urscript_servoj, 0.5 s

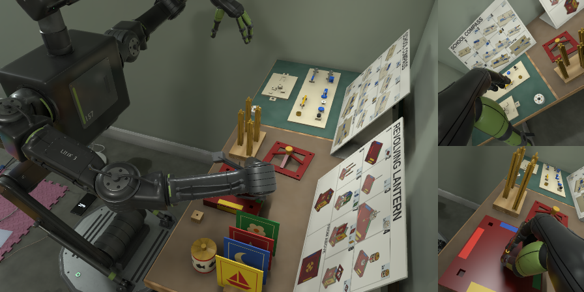R joints 78 10 -72 42 116 -86 -55, 529 -4 821, -36 7 -93, 0 100 8, 0, tips 16 37 124, 16 57 125, 7 45 63, -10 43 56, -22 42 51. L joints 5 93 38 120 95 -94 32, 350 384 1057, 0 0 -100, -100 0 0, 96, tips 15 12 123, 21 -106 124, 4 -106 125, -13 -107 122, -28 -104 102. Torso joints 293. Base. Camera 747 -642 1540, -30 70 -65, 92 38 -2
servoj([1.3570, 0.1704, -1.2635, 0.7321, 2.0312, -1.5031, -0.9539]) # right
rq_move(255) # right
set_thumb([0.016, 0.037, 0.124]) # right
set_index([0.016, 0.057, 0.125]) # right
set_middle([0.007, 0.045, 0.063]) # right
set_ring([-0.010, 0.043, 0.056]) # right
set_little([-0.022, 0.042, 0.051]) # right
servoj([0.0878, 1.6173, 0.6670, 2.1011, 1.6607, -1.6443, 0.5598]) # left
rq_move(0) # left
set_thumb([0.015, 0.012, 0.123]) # left
set_index([0.021, -0.106, 0.124]) # left
set_middle([0.004, -0.106, 0.125]) # left
set_ring([-0.013, -0.107, 0.122]) # left
set_little([-0.028, -0.104, 0.102]) # left
set_torso([0.293])
set_base([0.000, 0.000, 0.0000])

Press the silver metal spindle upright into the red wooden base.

servoj([1.3400, 0.1683, -1.2658, 0.7318, 2.0259, -1.4943, -0.9615]) # right
set_thumb([0.017, 0.050, 0.120]) # right
set_index([0.018, 0.044, 0.120]) # right
servoj([0.0870, 1.6183, 0.6662, 2.0989, 1.6609, -1.6428, 0.5586]) # left
set_base([0.000, 0.000, 0.0004])
